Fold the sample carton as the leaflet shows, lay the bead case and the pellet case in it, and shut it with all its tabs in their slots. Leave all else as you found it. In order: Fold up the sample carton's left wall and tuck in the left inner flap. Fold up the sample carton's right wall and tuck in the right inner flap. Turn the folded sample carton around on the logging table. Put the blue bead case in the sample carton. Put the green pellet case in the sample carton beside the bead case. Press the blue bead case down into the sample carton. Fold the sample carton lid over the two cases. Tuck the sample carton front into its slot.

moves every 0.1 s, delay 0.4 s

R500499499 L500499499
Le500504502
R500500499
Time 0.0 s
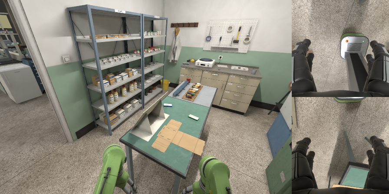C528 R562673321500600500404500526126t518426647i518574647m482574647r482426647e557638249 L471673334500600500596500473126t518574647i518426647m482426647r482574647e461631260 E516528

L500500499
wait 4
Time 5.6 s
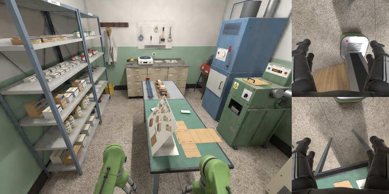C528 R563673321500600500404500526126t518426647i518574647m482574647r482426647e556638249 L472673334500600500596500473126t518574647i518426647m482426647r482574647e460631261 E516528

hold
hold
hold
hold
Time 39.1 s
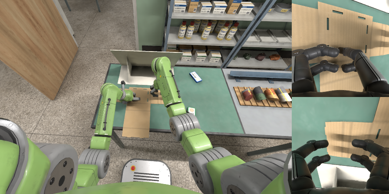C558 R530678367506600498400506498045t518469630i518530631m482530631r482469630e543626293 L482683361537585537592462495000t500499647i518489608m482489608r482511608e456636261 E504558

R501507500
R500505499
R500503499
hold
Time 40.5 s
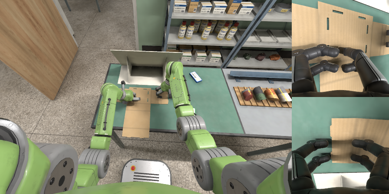C558 R535686368493600498400493496045t518469630i518530631m482530631r482469630e549629293 L483683361537585537593462495000t500500647i518489608m482489608r482511608e456636261 E504558

R500502499
R499502500
hold
R499501500
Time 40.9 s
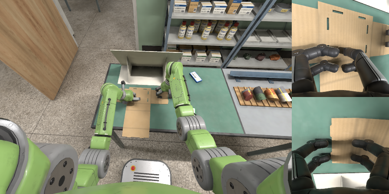C558 R535687368493600498400493496045t518469630i518530631m482530631r482469630e549629293 L483683361537585537593462495000t500500647i518489608m482489608r482511608e456636261 E504558

R498502500r500501501
hold
R498501499
hold
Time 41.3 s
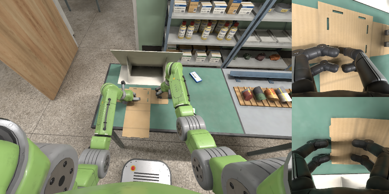C558 R535687368493600498400493496045t518469630i518530631m482530630r482469630e548629293 L483683361537585537593462495000t500500647i518489608m482489608r482511608e456636261 E504558

R498502500
R498502500
R497501500r500502501
hold
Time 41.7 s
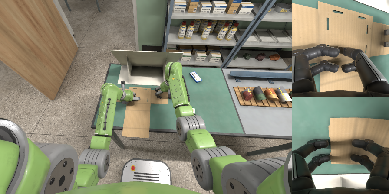C558 R534687369493600498400493496045t518469630i518530631m482530630r482469630e548629293 L482683361537585537593462495000t500500647i518489608m482489608r482511608e456636261 E504558

R497502500r500503501
hold
R498501500r500504500
Rr500505500 L500510498
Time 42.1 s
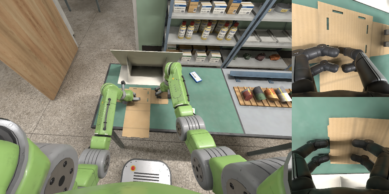C558 R534687369493600498400493496045t518469630i518530631m482530631r482467631e548629294 L482683361536585537593462495000t500499647i518489608m482489608r482511608e456636261 E504558

Lt500503501
Rr500506500
hold
Rr500507500 Lt500502502
hold
Rr500507499 Lt500501502
R497501500r500507499
R497500500
R497498499r500508498
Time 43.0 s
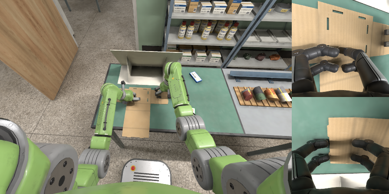C558 R534687369493600498400493496045t518469630i518530631m482530631r482468631e548629294 L482683361537585537593462495000t500499647i518489608m482489608r482511608e456636261 E504558

R498497499502499501500r500508498
R498496499505499502500
R498496499508500502500r500509497 Lt500503502
R497496499511501503500
R497497499512501503500r500509497 L500509497t501503502
R498497499512501502500
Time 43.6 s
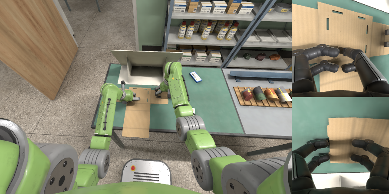C558 R534686368493600500400493496045t518469630i518530631m482530631r482468632e548630291 L482683361537585537593462495000t500499647i518489608m482489608r482511608e456636261 E504558

R498498499512501502500
R497498499512501502500r500509497
R497498499512501502500
R497498499512501502500
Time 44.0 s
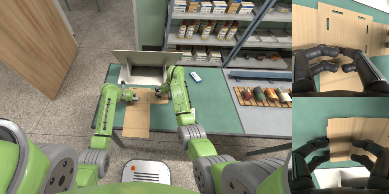C558 R534685369489598516401490496045t518469630i518530631m482530631r482468631e549635282 L482683361536585537593462495000t500499647i518489608m482489608r482511608e456636261 E504558

R498499499509500502500
hold
R498500500501500501500 Lt500504501
L501510498
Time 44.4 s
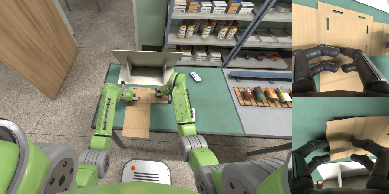C558 R534684369487594533401488496045t518469630i518530631m482530631r482469631e551640272 L482683361536585537593462495000t500499647i518489608m482489608r482511608e456636261 E504558

hold
hold
R497499500501500500500 Lt500503502
R497498500505501501500
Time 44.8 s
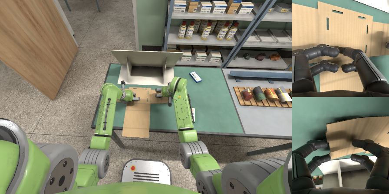C558 R534684369486591538401486496045t518469630i518530631m482530631r482470631e551641270 L482683361536586537593463496000t500500646i518489608m482489608r482511608e456636261 E504558

R497498500509503501500
R497498500511505501500
R497497500512506501500
R497497501511508502500
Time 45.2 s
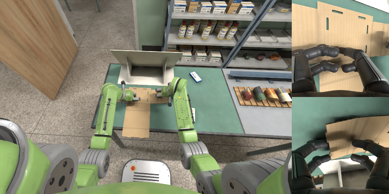C558 R533683369486590541401486496045t518469630i518530631m482530631r482470630e551642268 L482683361536585537593462496000t500500646i518489608m482489608r482511608e456636261 E504558

R497497502510510502500
R497498502507512501500r500506498 Lt500503503
R497499503504514500500r500501500
R498499504502515500500r500494502
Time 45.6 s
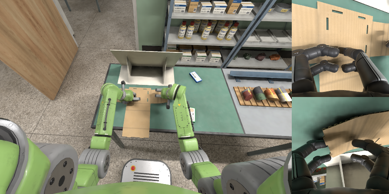C558 R533682370489582556401484503045t518469630i518530631m482530631r482471630e552644260 L482683361536585537593462496000t501500646i518489608m482489608r482511608e456636261 E504558

R499499504501516500500t500501500r500493502
R499499505500516500500
R498500505500515500500
R498500504500510500500t500501500
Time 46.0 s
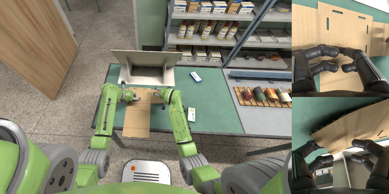C558 R533681372500578563404483522046t518469630i518530631m482530631r482475629e551645259 L483683361537585537593462495000t500500647i518489608m482489608r482511608e456636261 E504558

R498500502
hold
hold
Rt500500501i500499500m500499500r500501500
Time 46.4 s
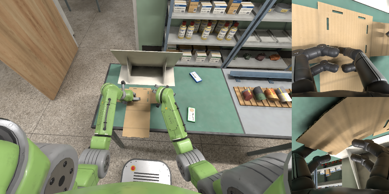C558 R533681373513578562410482541045t518469631i518530631m482530631r482470630e548644262 L483683361537585537593462495000t500499647i518489608m482489608r482511608e456636261 E504558

R499500501t500502500i500495499m500495499r500504499
Rt500503499i500494498m500494498r500506498
Rt500501499i500501500m500501500r500499500 Lt500504501
Rt500501499
R500500500
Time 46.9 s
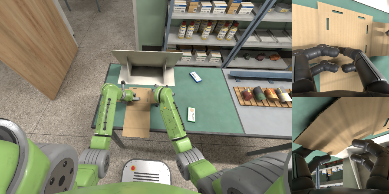C558 R532681373513578562410482541045t518468632i518529630m482529630r482471630e548644263 L483683361537585537593462495000t500499647i518489608m482489608r482511608e456636261 E504558

R500497500498499501500r500498501 Lt500504502
R499494500496498502500
R499492501496498503500r500498501
R499491501495498504500t500502499
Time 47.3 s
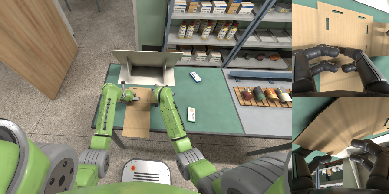C558 R532681373513578562410482541045t518469631i518530630m482530630r482471630e548644263 L483683361536585537593462496000t500500646i518489608m482489608r482511608e456636261 E504558

R499491501495498504500 Lt500503502
R498492501495498503500
R498492501495498503500r500497502
R498491501494498504500r500497503 Lt500502502
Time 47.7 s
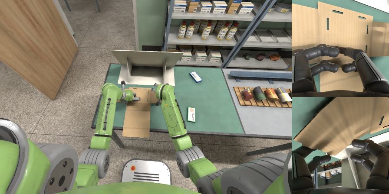C558 R531678373507582557410481539046t519468631i518530630m482530630r482471630e548643265 L483683361537585537593462496000t500500646i518489608m482489608r482511608e456636261 E504558

R497491501494497504500t500503497r500496503
R496491501494497503500t500504496r500495504
R496491501494497503500
R496492500494497503500t499505495r500494505
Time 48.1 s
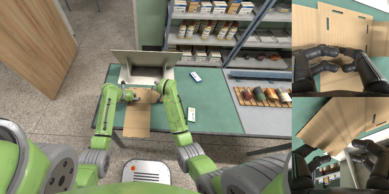C558 R530675373502586552410479538047t519468633i518530630m482530630r482471628e548641269 L483683361537585537593462496000t500500646i518489608m482489608r482511608e456636261 E504558

R495492500494498504500t499506494r500493506
R495492500493498504500
R494493500493497503500t500507493r500491507
R494495500493497503500r500489508
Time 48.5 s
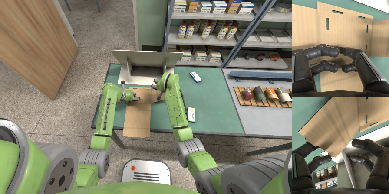C558 R528671373496589546409478535048t519467633i518530630m482530630r482472628e548639273 L483683361537585537593462496000t500500647i518489608m482489608r482511608e456636261 E504558

Rt501509493r500488509
R498500500r500486509
Rt501511493r500485510
Rr500484510
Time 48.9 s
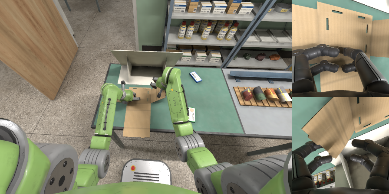C558 R526668373491591540409476534049t517465633i518530630m482530630r482474627e547637277 L483683361537585537593462496000t500500647i518489608m482489608r482511608e456636261 E504558

R499502499497500501500t500512492r500482510
Rr500481510
Rt500513492r500480510
hold
Rt500514491r500479510
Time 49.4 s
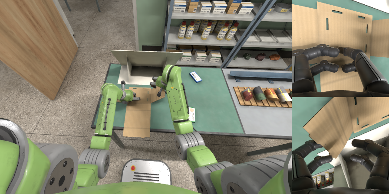C558 R526668373490591539409476533049t518465633i518530630m482530630r482474627e547636278 L483683361537585537593462496000t500500647i518489608m482489608r482511608e456636261 E504558

hold
Rt500514491r500478510
Rr500477510
R498502500498500500500t500515490
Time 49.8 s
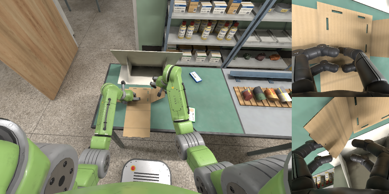C558 R526668373490591539409476533048t519466633i518530630m482530630r482474628e547636278 L483683361537585537593462496000t500500647i518489608m482489608r482511608e456636261 E504558

R497502499503497499500r500476509
R497501497508494498500t500515490 Lt499502501
R497501496509495497500t500515490r500475508
R497501497508498497500
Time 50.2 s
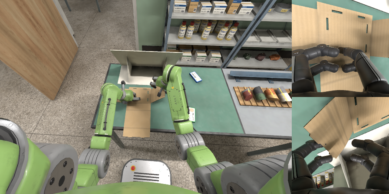C558 R526668373490591539409476533048t519466633i518530630m482530630r482474628e547636278 L483683361537585537593462496000t500500647i518489608m482489608r482511608e456636261 E504558

R499501498506506498500r500476507
R501501500503513499500r500476507
R502500502503516499500t500504497r500502498
R503500503502517499500t500500501r500516495 Lt500502501
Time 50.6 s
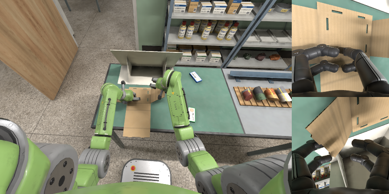C558 R525667373490586550406476523046t519469632i518530630m482530630r482472629e548640270 L483683361537585537593462496000t500500647i518489608m482489608r482511608e456636261 E504558

R503500503499514501500t500498502r500518495
R502501502494510504500t500496503
R502502502490506506500t499494504
R501501503487503508500t499493504r500502499
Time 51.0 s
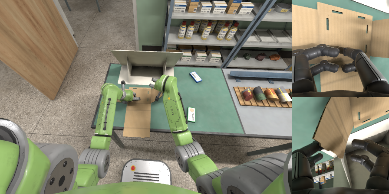C558 R526667373502582557411476538033t519481623i518530630m482530630r482454635e546641269 L483683361537585537592462495000t500500647i518489608m482489608r482511608e456636261 E504558

R500501502487500508500t499493503
R499501501487497508500t500495502
R496499500489493507500t500496502 Lt500501501
R493497499492488507500
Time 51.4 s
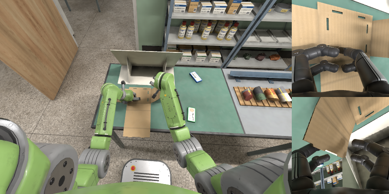C558 R527668374504588547418475552039t518476628i518530630m482530630r482469631e545638276 L483683361537585537593462496000t500500647i518489608m482489608r482511608e456636261 E504558

R491496498493486507500
R492496498493486506500
R492497497495485504500
R491497497497484503500t501501499
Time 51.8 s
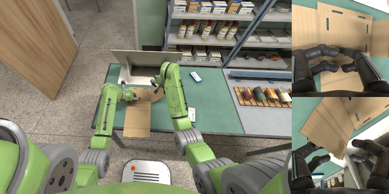C558 R526668374491595531417475550046t518468631i518530630m482530630r482469630e546633283 L483683361537585537592462496000t500500647i518489608m482489608r482511608e456636261 E504558

R491497496499484503500
R490496495500483502500t501502499
R490496495500483502500
R490495496500484502500t500502500
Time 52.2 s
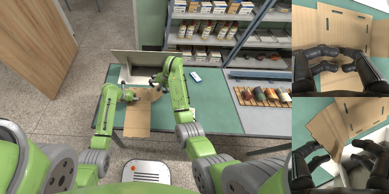C558 R521667373478596520410473533047t518468632i518530630m482530630r482469630e547630288 L483683361537585537593462495000t500500647i518489608m482489608r482511608e456636261 E504558

R494497497500490501500
Rt500502500 Lt501501501
hold
hold
